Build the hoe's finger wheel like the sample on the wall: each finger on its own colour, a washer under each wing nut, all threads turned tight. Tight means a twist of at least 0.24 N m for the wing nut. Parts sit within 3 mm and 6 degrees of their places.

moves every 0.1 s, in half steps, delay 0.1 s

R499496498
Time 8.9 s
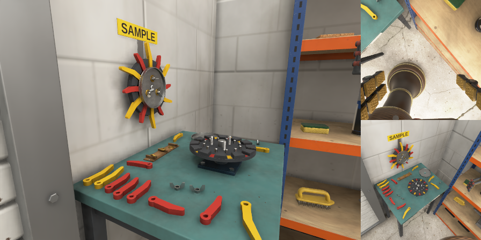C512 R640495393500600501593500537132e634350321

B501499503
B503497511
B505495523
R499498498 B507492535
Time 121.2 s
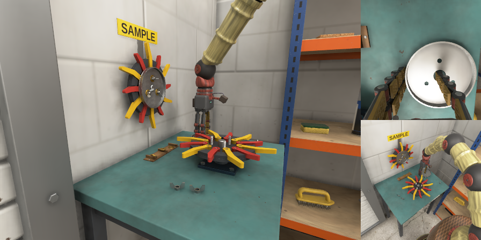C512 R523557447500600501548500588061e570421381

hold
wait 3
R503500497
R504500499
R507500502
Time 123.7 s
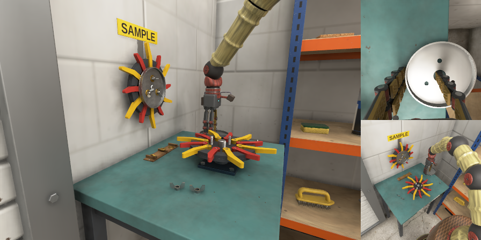C512 R535557463500600501548500588061e577426388

R521500518
R512500509
R505502502498500501500
R503502501497500503500
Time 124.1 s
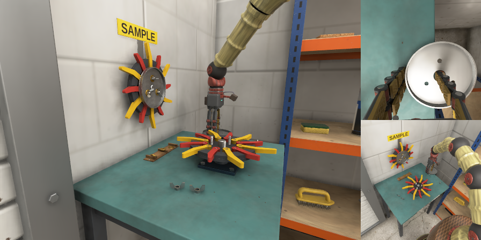C512 R538557466499600499548501588061e579428390

R504506499495500504500
R504508499495500504500
hold
R501508497498500501500
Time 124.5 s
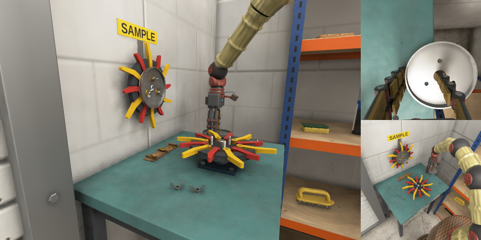C512 R538558466497600497548504588061e580430391

hold
hold
R504490494
R509472488
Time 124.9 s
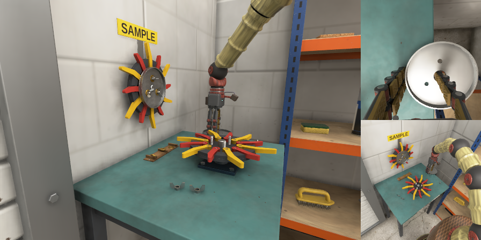C512 R538558466497600497548504588061e580430391

R516440467
R522410442
R522396410
R518402388
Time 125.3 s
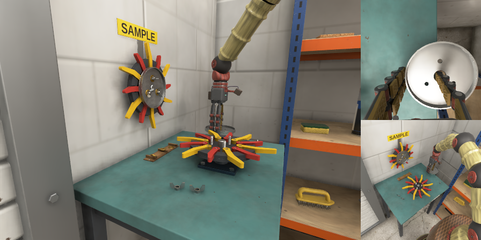C512 R542546458496600497548505588061e584409383

R515422378
R512446377499500498500
R507470379
R498486384
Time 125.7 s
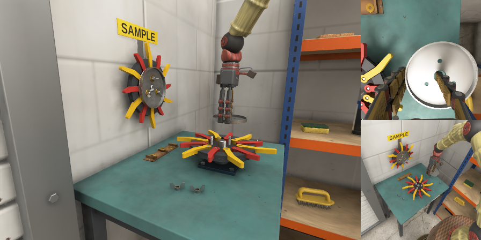C512 R545532429496600497548504588061e586390367

R483494391
R467494399
R456492405
R453494408
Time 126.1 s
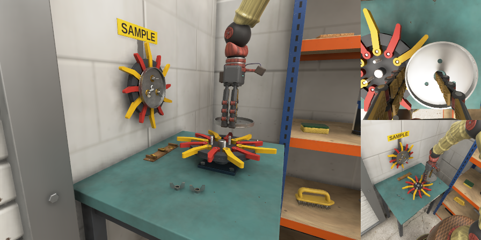C512 R540532410497600497548504588061e583384356

R454496410
R455494412
R459494419
R464494432
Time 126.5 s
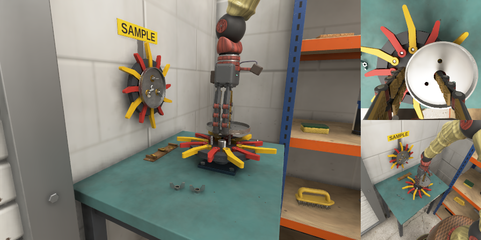C512 R530532391497600497548504588061e577381347

R478500455
R488504477
hold
hold
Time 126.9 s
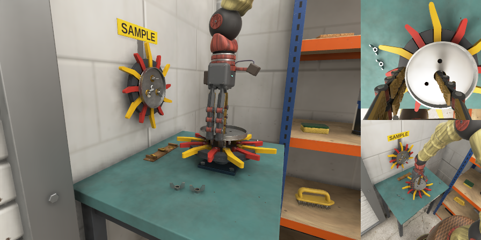C512 R525534383497600496548505588061e575381344

hold
hold
hold
R502498499504500499500
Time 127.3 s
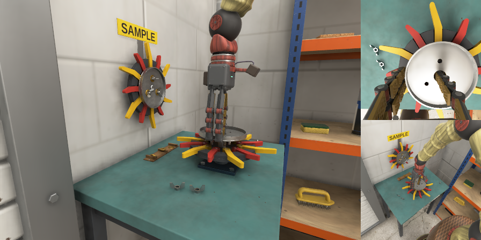C512 R525534383496600496548505588061e575381344

R502500499506500498500
R501502497
R502500499
R504502499
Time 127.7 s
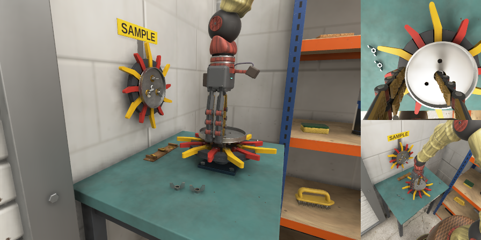C512 R525535383497600498548503588061e574382344

R502502499
R502504499
R502502499
R501502497
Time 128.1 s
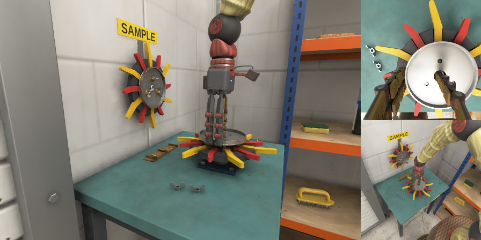C512 R525537383497600498548503588061e574383345

R501500497
hold
R502496499
hold
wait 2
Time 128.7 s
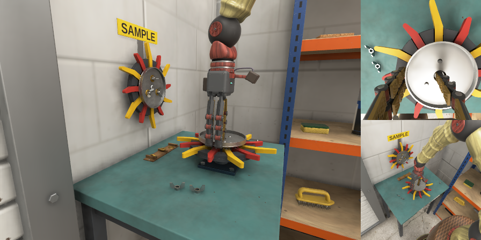C512 R525538383497600498548503588061e573383345

hold
hold
R502496499
hold
hold
R502498499500500500510
R502498499500500500507
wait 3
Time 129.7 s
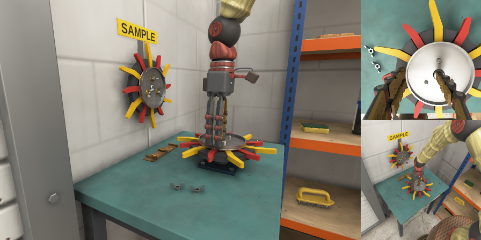C512 R525538383497600498548503588068e573384345

hold
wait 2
R502486499
R499474503
R484462514501500502500
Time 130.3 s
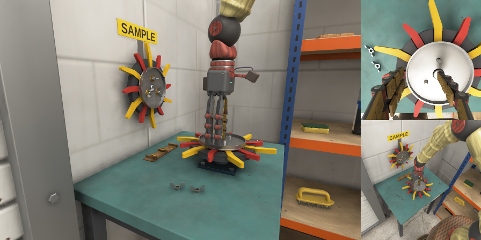C512 R525536384497600498548503588068e574382344

R469458528504500505462
R446468546506500506500
R428486561507500508500
R414500570508500510500
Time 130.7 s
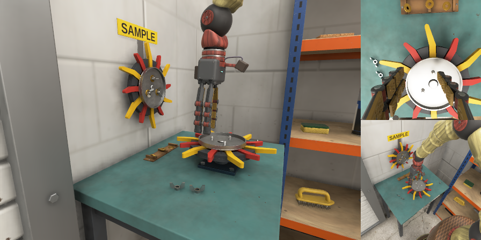C512 R512530395493600502548502588068e572383346

R410508576509500514500
R410522576512500515500
R413538573511500513500
R424558561508500510500
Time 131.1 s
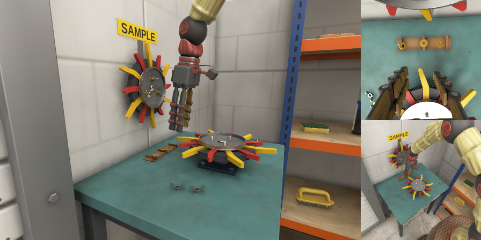C512 R495535409485599507548500588043e563395354

R438570547507500508500
R461568528505500507500
R479552514504500505500
R494530502
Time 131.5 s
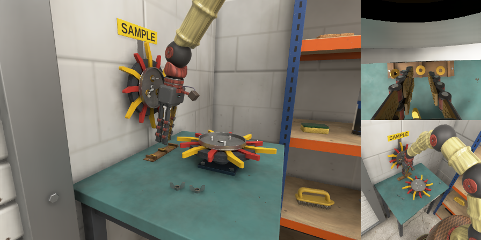C512 R484550417482598510548500588030e556410360

R499514498
hold
R501500497
hold
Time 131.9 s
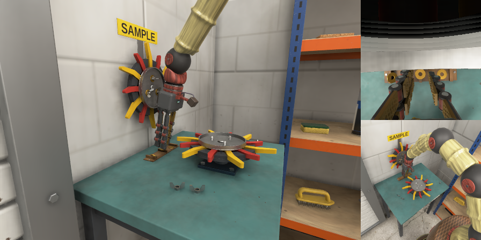C512 R484551417481598511548500588030e555412360

hold
R501500497
R501504497
R499510498
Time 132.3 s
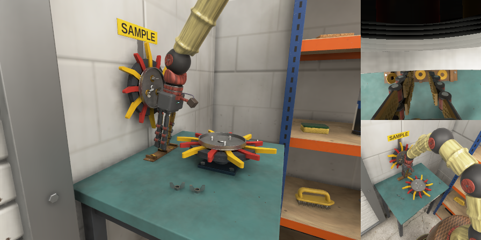C512 R484552417481598510548500588030e555412360

R498514501
R498512501
R498506501501500502490
hold
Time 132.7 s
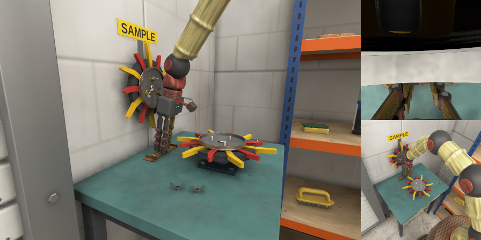C512 R483555417481598510548500588030e554415361

hold
hold
hold
hold
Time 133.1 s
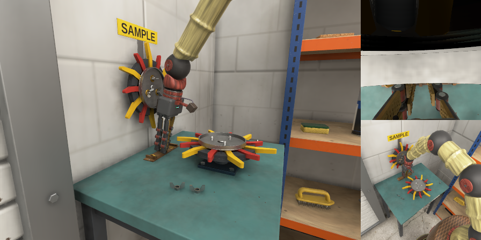C512 R483555417481598511548500588022e554415361

R501494497
R503488497500500500496
R506474494
R512450492
R521428488
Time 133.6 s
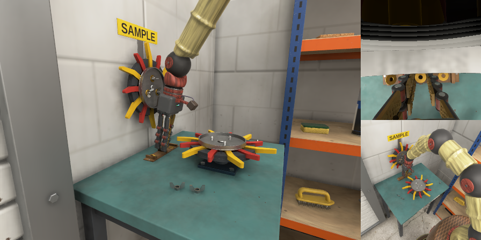C512 R485549416480597511548500588022e556410359

R541416477
R561418464499500498500
R585430451
R599448442
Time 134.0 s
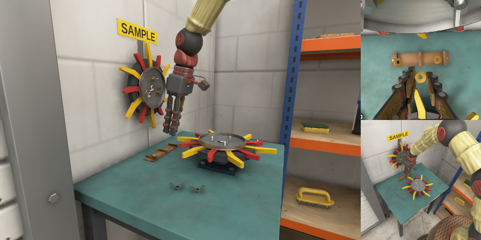C512 R500533408480597511548500588022e566393353

R606472440
R603490443
R588506450
R570516459
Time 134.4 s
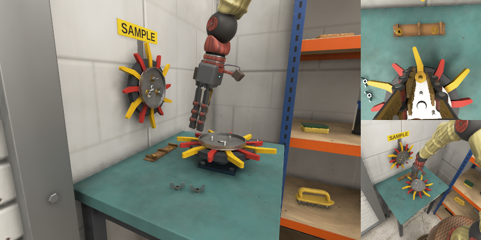C512 R518532398480597511548500588022e578382346

R544520474
R523516486
R507506495
hold
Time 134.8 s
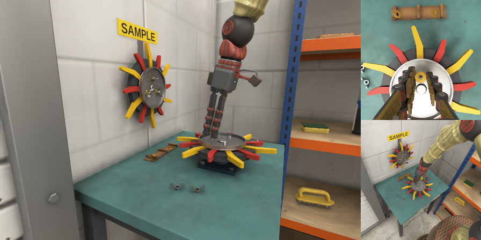C512 R524535395481598511548500588022e579382346

hold
hold
hold
hold
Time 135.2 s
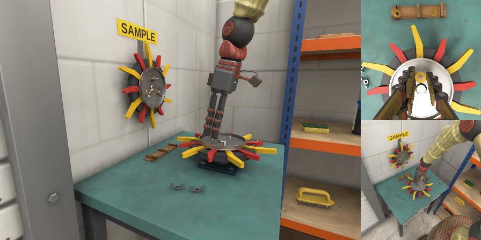C512 R524535395481598511548500588022e579382346

R501500497
R501504497
R502506499
R502506499
R499504498496500495500
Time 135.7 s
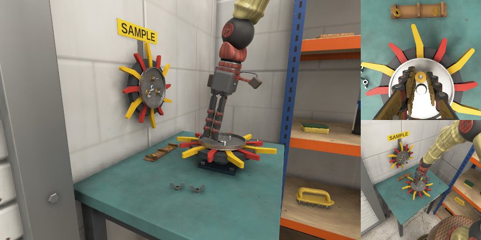C512 R524537395481598511548500588022e579383347

R499502498494500489500
R500504500493500486500
R500502500494500487500
R502500499497500492500
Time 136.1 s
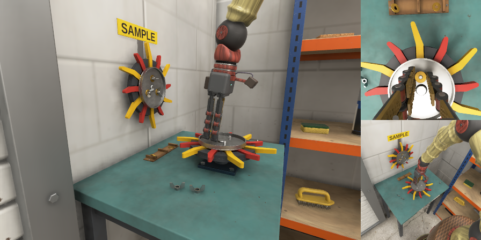C512 R523538395490599505548500588022e575385349

hold
R503496497
R501496497500500500500
hold
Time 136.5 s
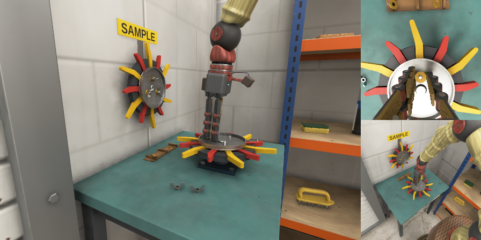C512 R523538395491599506548499588022e575385349

hold
R501496497500500500510
R501496497500500500508
hold
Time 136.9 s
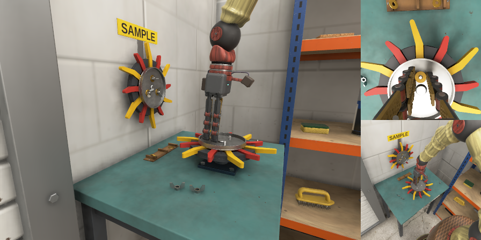C512 R523538395491600505548500588022e574385349

hold
hold
hold
R501496497
R497486497
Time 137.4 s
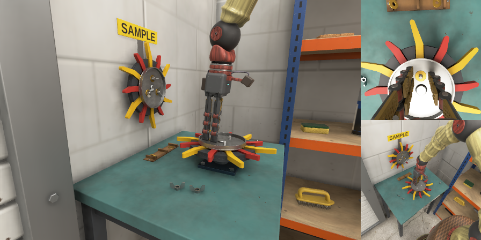C512 R523538395491600505548500588030e574385349

R487474494501500504500
R461462490505500509500
R430460488506500513500
R393482497510500516500
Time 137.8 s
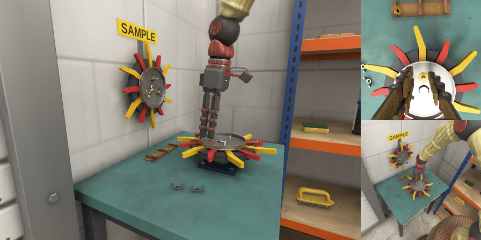C512 R518533394487599507548500588030e574383345

R369514507510500518500
R362548523507500514500
R369566537504500511500
R396568541503500508500
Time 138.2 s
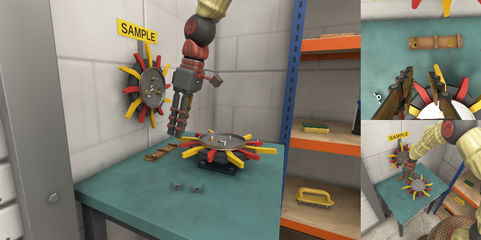C512 R490538397478597513548499588030e560396348

R424556537
R459536523
R485516512
R499502503
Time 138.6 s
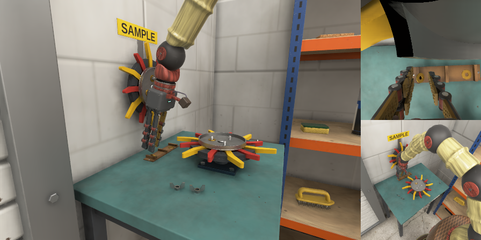C512 R475549404476596513548500588030e552408352

hold
R502500499
hold
hold
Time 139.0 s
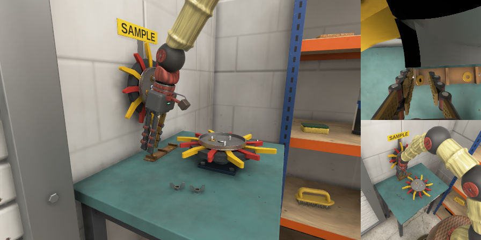C512 R475550404475596514548500588030e552408352

hold
hold
R504494499
hold
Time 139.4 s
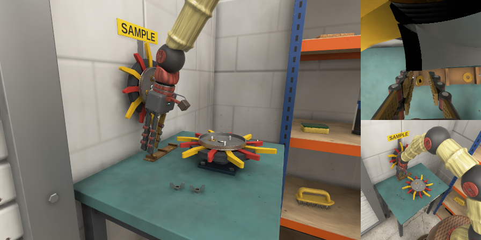C512 R475550404475596514548500588030e552408352

R502496499
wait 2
R502498499
R500502500
R498508501
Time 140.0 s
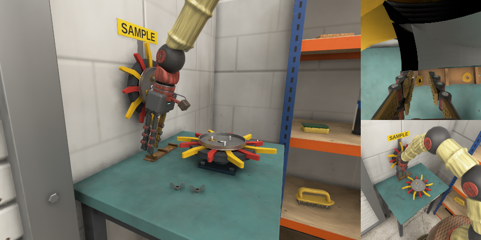C512 R475550404475596514548500588030e552409352

R498512501
R498510501
R500504500
R503500501
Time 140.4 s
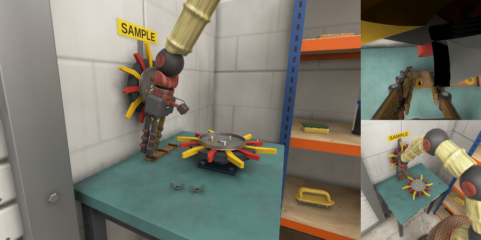C512 R474553405475596514548500588030e551411353

R506496504
R508496510
R510496516
R511498513
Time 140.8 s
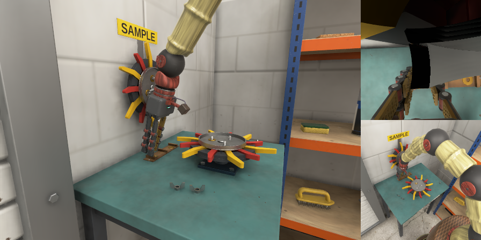C512 R476553407475596514548500588030e552411354

R507496508500500500492
R505492502
R504488501
R503486503503500503500
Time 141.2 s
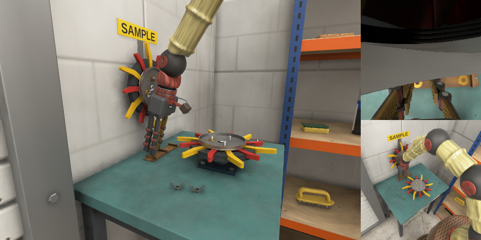C512 R476552408475596514548500588023e553411354

R501488508505500507500
R496496512506500511500
R493500515506500513500
R494502513505500509500
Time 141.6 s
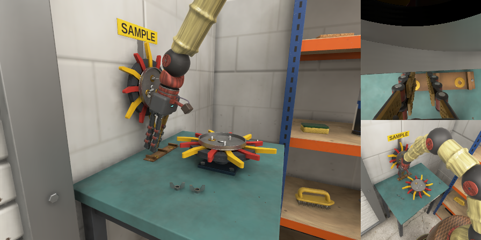C512 R475552411468593518548500588022e554411355

R497498510502500506500
hold
R502496499501500502500
hold
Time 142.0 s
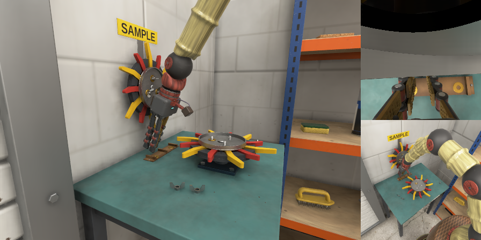C512 R475552412467592518548500588022e555411355

hold
R501496497
hold
hold
R501496496
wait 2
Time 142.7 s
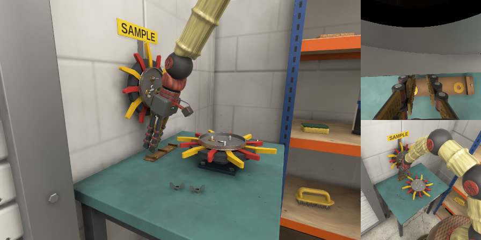C512 R475552412467592518548500588022e554411355

hold
R501500497
R499502498501500502500
R496508499
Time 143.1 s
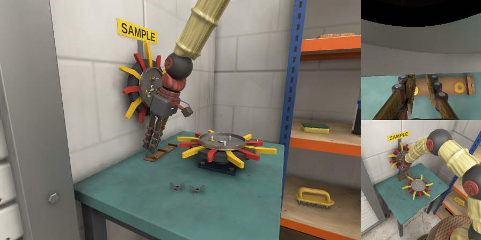C512 R474553412466592519548500588022e554412355

R496510499503500501500
R497510499
R497504499501500502500
R501500497
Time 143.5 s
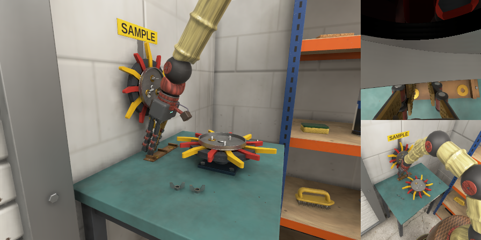C512 R473555412465592519548500588022e553414355

R507500495
R514500491
R523500488
R526500484
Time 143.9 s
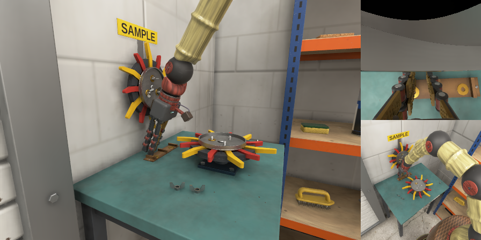C512 R475555411465592520548500587022e554413355

R524500485
R519500489
R513498494499500498508
R508494497
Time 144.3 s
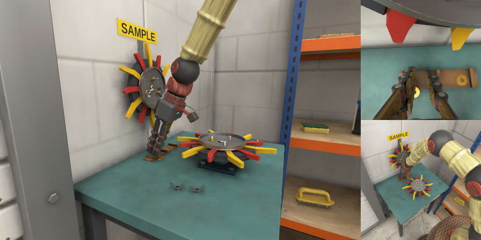C512 R479555409465592520549500587022e556411354

R503490497499498498500
R504484494499496496500
R507482491499492490500
R512490487495486480500
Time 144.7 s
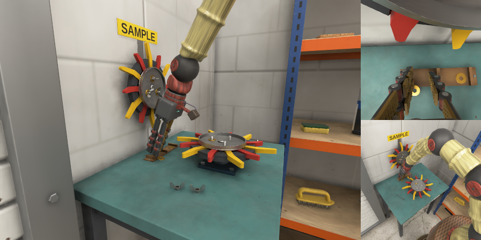C512 R480553408470594517545498590030e556409354

R516500484493482473500
R517504481490482472500
R517502481490480472500
R519500481488480472500
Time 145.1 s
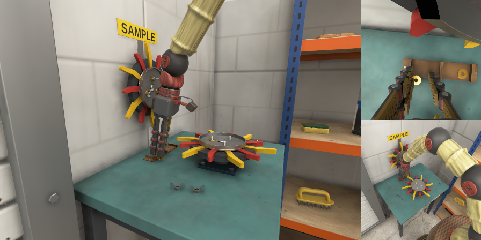C512 R483554404488599507530497595030e552411355

R517500481490482476500
R512500485492486484500
R507500491494492489500
hold
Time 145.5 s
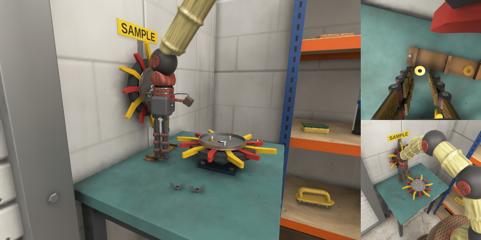C512 R485554402499600501522499597030e549414355

R503498497
Re486506509
hold
hold
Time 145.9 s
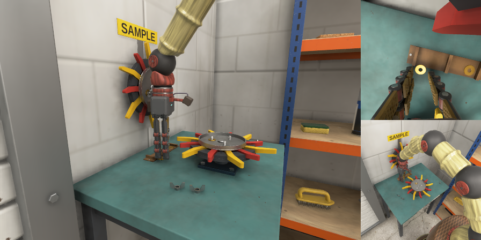C512 R485555402499600501522499597030e548414356

R502498499500498500500
R502502499
R502508499500498500500
R502512499500498500500
